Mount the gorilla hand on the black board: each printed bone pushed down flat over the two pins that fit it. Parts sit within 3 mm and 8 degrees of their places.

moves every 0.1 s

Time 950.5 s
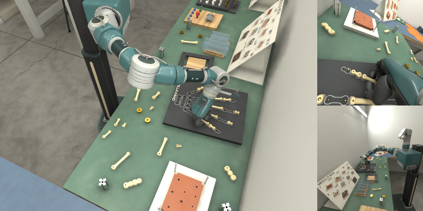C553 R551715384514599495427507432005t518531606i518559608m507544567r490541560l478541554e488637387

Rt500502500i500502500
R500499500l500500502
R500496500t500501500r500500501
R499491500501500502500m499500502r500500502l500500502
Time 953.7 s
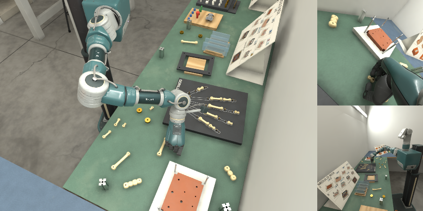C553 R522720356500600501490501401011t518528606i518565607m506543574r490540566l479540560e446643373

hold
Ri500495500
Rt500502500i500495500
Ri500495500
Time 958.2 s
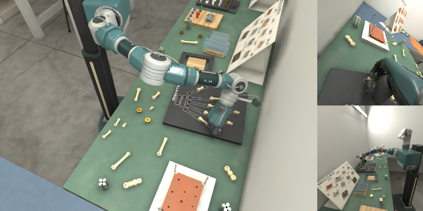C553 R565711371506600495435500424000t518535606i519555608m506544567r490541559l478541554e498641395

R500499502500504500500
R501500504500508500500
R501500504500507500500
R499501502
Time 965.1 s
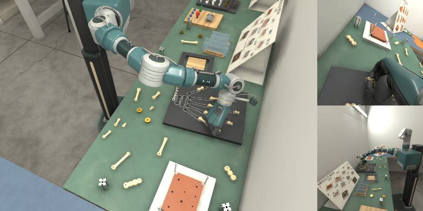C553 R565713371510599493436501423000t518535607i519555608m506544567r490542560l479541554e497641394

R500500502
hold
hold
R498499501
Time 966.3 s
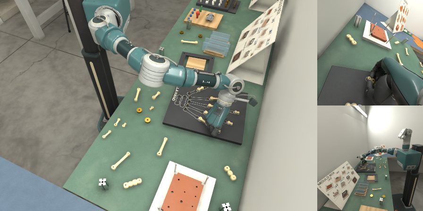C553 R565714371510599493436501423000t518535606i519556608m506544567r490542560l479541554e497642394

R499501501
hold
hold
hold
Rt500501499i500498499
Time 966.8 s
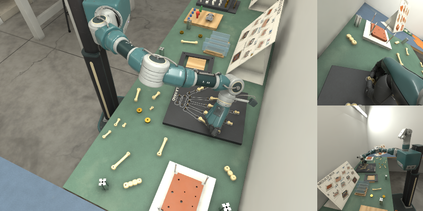C553 R565715371510599493436501423000t518535606i519556608m506544567r490542560l479541554e497642394

Rt500499500i500499500
Ri500501500
Rt500498500i500502500
Rt500498500i500503500
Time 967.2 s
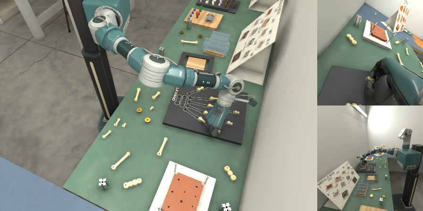C553 R565715371510599493436501423002t518534606i519557608m506544567r490542560l479541554e497642394

Rt500497500i500503500
Rt500499500
Ri500502500m500499504r500499503l500499502
Ri499502500m500499505r500499505l500498503
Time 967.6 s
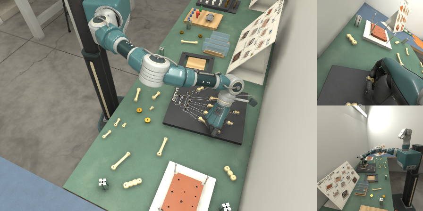C553 R565715372510599493436501423005t518532606i519561608m506544568r490541560l479540555e497642394

Rm500500506
R499496500l501499502
R499491500r500500502l501500502
R499482501m500500501
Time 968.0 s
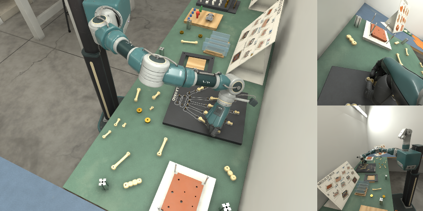C553 R565713371510599493436501423006t518532606i518562608m506544573r490541565l479539558e497641394

R499472502m500500501l500500501
R499473502l500500501
R500484502
hold
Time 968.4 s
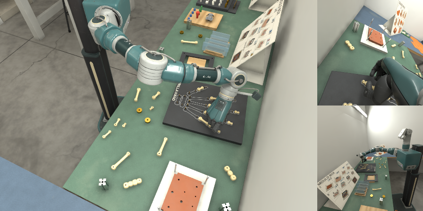C553 R565705371510599493436501423006t518532606i518562608m506544574r490541566l479539559e496638393

hold
hold
hold
Rt500497505i499504506
Rt500486514i497517515
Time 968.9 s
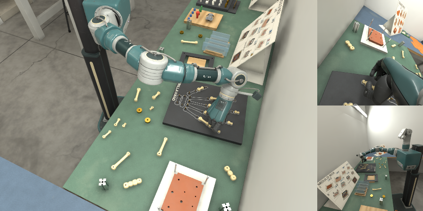C553 R566705371510599493436501423007t518531608i517564610m506544574r490541566l479539559e496638393

Rt501470517i496533515
Rt499466511i499533508
Rt498474503i501523500
Rt497486499
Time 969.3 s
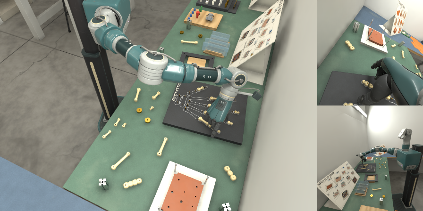C553 R566705371510599493436501423064t517494625i515603625m506544574r490541566l479539559e496638393

Rt498493498
Rt499497499
Rt500504501i500497501
R499497496500496501500t500510501i500492501
R500495490501491501500t500507501i500488501
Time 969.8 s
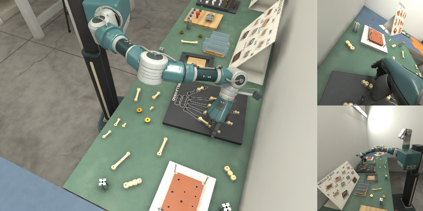C553 R566704371510599493437501422063t516493624i515600625m506544574r490541566l479539559e496638393

R500492477501483502500t500505500
R500491466501476502500t500505500i500501499e483494488
R500491457501469502500t500501500i500503499e479493485
R501493454501466502500t500505500i500495500m500500499r500500499l500500499e477499484
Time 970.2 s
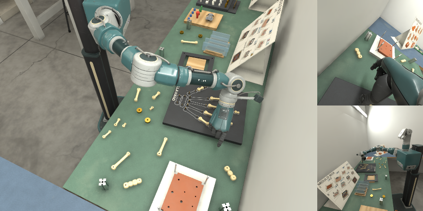C553 R566702358508600498464501407054t516500625i515595626m506544574r490541566l479539559e489635388

R502497453500465502500t500502500i500499500m499500500r500499500l500501500e479505485
R503503453500465502500t500504500i500498500m499500500e483507489
R503509456499466502500t500499500i500501500m500500501r500500501l501500501
R503512460499469502500
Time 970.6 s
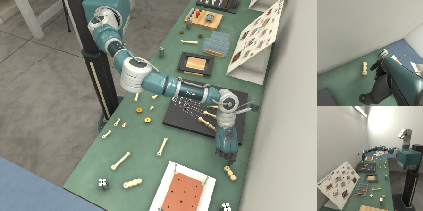C553 R567703340504600502511502401050t516503625i515592626m506544574r490540566l479539559e482637383

R503512466499474502500
R502510473498479502500t499500500
R501507483498485501500
R500504491498491501500
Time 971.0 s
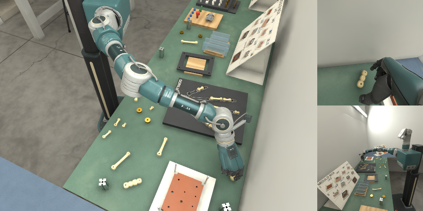C553 R568707328500600501541501409052t515501625i515592626m506544575r490540566l479539560e482642383

R500501497499496501500
hold
hold
R498499502
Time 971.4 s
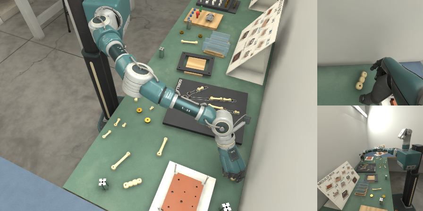C553 R569708326499600501544501410051t515501625i515592626m506544575r490540566l479539560e483643384

hold
R501501502
R506506502
R507511502
R504513502
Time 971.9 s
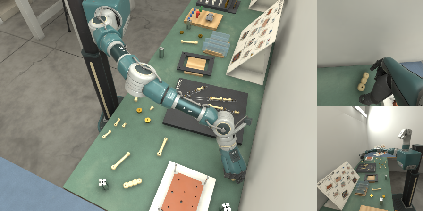C553 R571710326499600501544501410051t515501625i515592626m506544575r490540566l479539560e486645386

R500511502
R499509502
R498507501
R498505502
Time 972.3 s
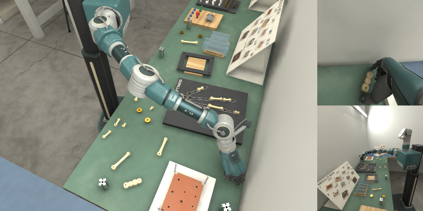C553 R571715326499600501544501410051t515501625i515592626m506544575r490540566l479539560e488648387

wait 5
Rt500504500i500496500
hold
Rt500504500i500495500
Rt500504500i500495500
Rt500504500i500495500
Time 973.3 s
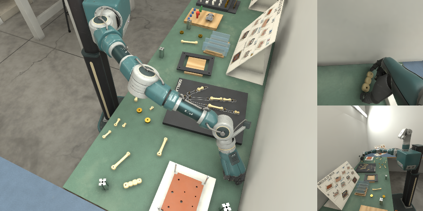C553 R571715326499600500544501410045t515506625i515590625m506544575r490540566l479539560e488648387

Rt500504500i500494500
Rt500504500i500494500
Ri500494500
Rt500503500i500494500
Rt500503500i501494500
Rt500501500i501496501r500500499
Rt500506499i501492500m500500498r500500498l500500498
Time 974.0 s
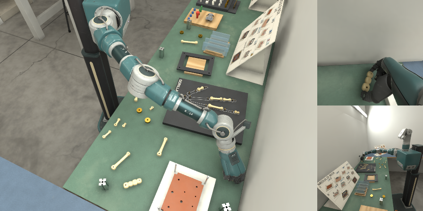C553 R571715326499600500544501410038t515511625i515585625m506544575r490540566l479539560e488648387

R498499502t501511499i501488499m500500497r500500497l500500497
R498497502i501487499m500500497r500500497l501500497
R498492502t501512499i501487499m500500497r500500497l501501497
R498488501m500500497r500500497
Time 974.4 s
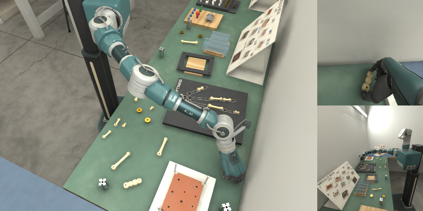C553 R571715326499600500544501410037t515512624i515583625m506544571r490540563l479539556e487647386

R498483501m500500497r500500497l500500498
R498480502m500500497r500500497l500500498
R499482502
R499489502m500500497r500501497l500501498
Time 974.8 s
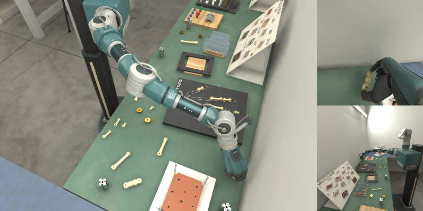C553 R571708326499600500544501410037t515512624i515583625m506544567r490540559l479540554e486645386

hold
Rm500500497l500501498
hold
Rm500501498r500501499l500501499
hold
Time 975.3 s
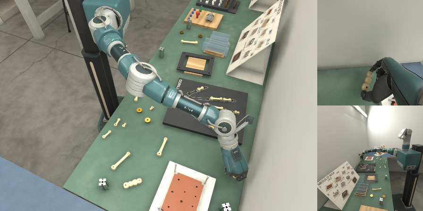C553 R571707326499600501544501410037t515512624i515583625m506545563r490541557l478542551e486644386

R498498503
Rr499502499
hold
R498499502
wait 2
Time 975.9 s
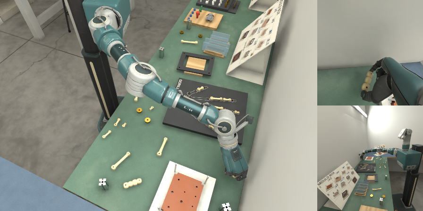C553 R571707326499600501544501410037t515512624i515583625m506545563r490543556l478542551e486644385

R494497509500501500500e495495497
R489495517500503500500e486489492
R482492531500507500500
R476490543500510500500
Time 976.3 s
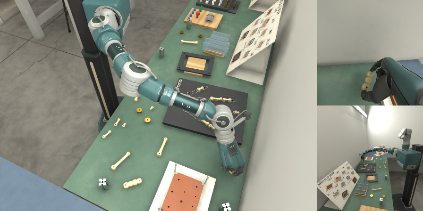C553 R567706332499600501540501408037t515512624i515583625m506545563r490543556l478542551e479640382

R472488555501513500500
R469488561501514500500
R469491562501515501500e481494494
R469493561501515501500e488493497
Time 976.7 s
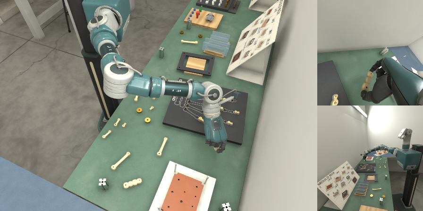C553 R556702355500600501522501402037t515512624i515583625m506545563r490543556l478542551e467636377

R469495561501515501500
R468496561501515501500
R467499560501515501500
R467502559501515501500
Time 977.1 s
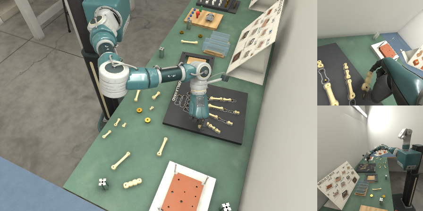C553 R543700379501600501501501400037t515512624i515583625m506545563r490543556l478542551e465635377

R468504560501515501500e512497504
R468505561501514502500e517495506
R471505557501513502500
R474506550501512501500
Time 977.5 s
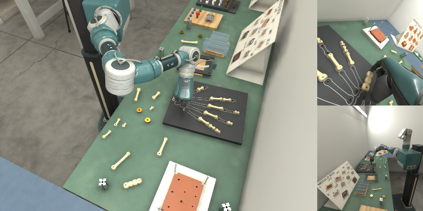C553 R531702402501600501482501402037t515512624i515583625m506545563r490543556l478542551e471634379

R479506540501510501500
R484507531501508501500
R490506520501505501500
R494504512501503501500
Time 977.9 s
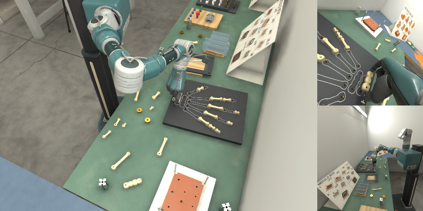C553 R525705414501600502471502404037t515512624i515583625m506545563r490543556l478542551e477635382

R496502506
hold
hold
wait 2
R500499501
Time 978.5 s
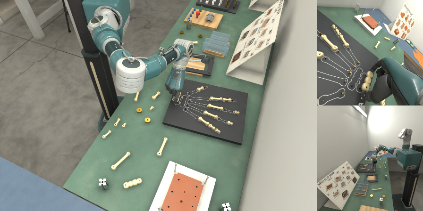C553 R524705416500600502470502405037t515512624i515583625m506545563r490543556l478542551e478635382

R501500501
hold
hold
hold
R502500501
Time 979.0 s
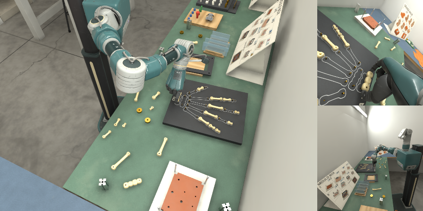C553 R524706416500600502470502405037t515512624i515583625m506545563r490543556l478542551e478635382

R504501502500501500500
hold
R500501502
R498501501
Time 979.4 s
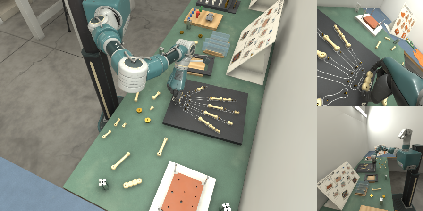C553 R525706416500600503469503405037t515512624i515583625m506545563r490543556l478542551e479636382

R497502500
R498503500
R498503500
R499502501
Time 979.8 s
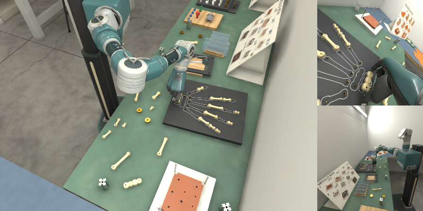C553 R525707415500600503469503405037t515512624i515583625m506545563r490543556l478542551e479636382

hold
R500500502
hold
hold
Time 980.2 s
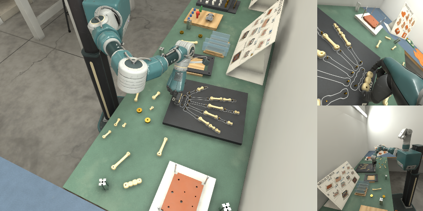C553 R525708416500600503469502405037t515512624i515583625m506545563r490543556l478542551e479636382

hold
R499502501499500500500
R499505501498500500500
R499507501498500500500e505499503
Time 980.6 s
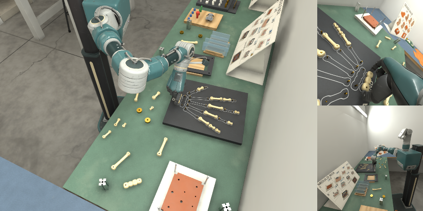C553 R525709416500600501469501405037t515512624i515583625m506545563r490543556l478542551e480637383

R499506502498500501500e505499503
hold
R499500501499500500500
R499500501
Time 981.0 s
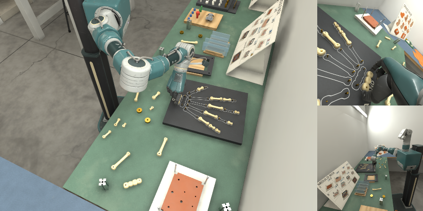C553 R525710416500600500469500405037t515512624i515583625m506545563r490543556l478542551e481636384

hold
hold
Rt501506500i500494500
R499499502t499500500i500499500
Rt500499500i500501500
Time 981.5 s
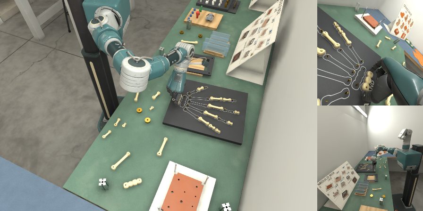C553 R525710416500600500469500405039t515511624i515584625m506545563r490543556l478542551e482636384

Rt500498500i500501500
Rt500498500i500502500
Rt500497500i500502500
Ri500502500
Rt500498500m500499504r500499502l500499501
Rm500498507r500498506l501498505
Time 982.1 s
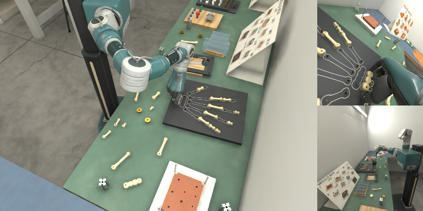C553 R525710416500600500469499405044t515507624i515587625m506544565r490542557l478541552e482636384

Rm500498507r500499504l500499503
R500496501m500500506r501497504l501499505
R500491501m500501504r500498504l501499504
R500486501m500501503l501499504
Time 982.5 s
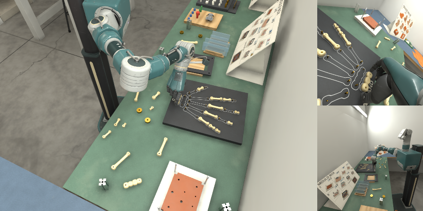C553 R525708416499600500469499405044t515507624i515587625m506543573r490539563l479539558e481636384

R500484501r500500502
R500486501m500500501r500500502
Rr500501501
Rr500501501
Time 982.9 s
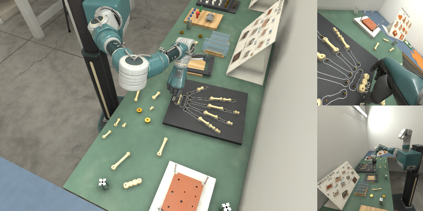C553 R525704416500600500469499405044t515507624i515587625m506544574r490540566l479539559e480634383

R499499501
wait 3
R502499494500502500500t500494500i501505500
R505497484500504500500t500489500i501511500
R509496466500507500500i500509500
